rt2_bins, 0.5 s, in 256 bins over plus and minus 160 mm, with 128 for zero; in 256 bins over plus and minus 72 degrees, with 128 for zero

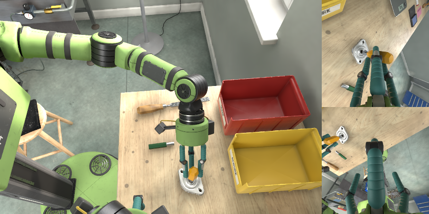R 457 -257 265, 0 0 -100, 0 -100 0, 102. L 580 -99 114, -2 -69 -73, -3 -73 69, 31. Camera 513 -251 743, -1 49 -87, 100 -6 -5

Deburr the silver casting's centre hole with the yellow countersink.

0 128 128 128 128 128 128 0 128 128 113 128 128 129 255
